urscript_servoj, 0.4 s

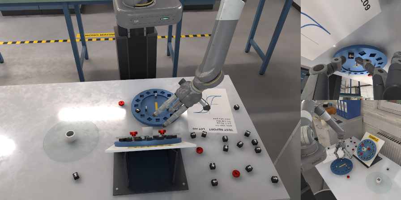R joints -56 70 -38 109 31 57 28, 395 107 786, -36 -27 -89, 58 -81 1, 28, tips 0 -27 175, 30 122 159, 0 25 178, -30 125 157. Torso joints 860. Base. Camera 1176 -184 1600, -71 15 -69, 20 98 1
servoj([-0.9747, 1.2173, -0.6557, 1.9032, 0.5394, 0.9912, 0.4801])
rq_move(208)
set_thumb([0.000, -0.027, 0.175])
set_index([0.030, 0.122, 0.159])
set_middle([0.000, 0.025, 0.178])
set_ring([-0.030, 0.125, 0.157])
set_torso([0.860])
set_base([0.000, 0.000, 0.0000])

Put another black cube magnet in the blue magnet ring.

servoj([-0.9617, 1.2432, -0.6485, 1.8693, 0.5188, 1.0198, 0.4833])
rq_move(207)
set_thumb([0.000, -0.026, 0.175])
set_index([0.030, 0.125, 0.156])
set_middle([0.000, 0.024, 0.178])
set_ring([-0.030, 0.126, 0.156])
set_base([0.000, 0.000, 0.0004])
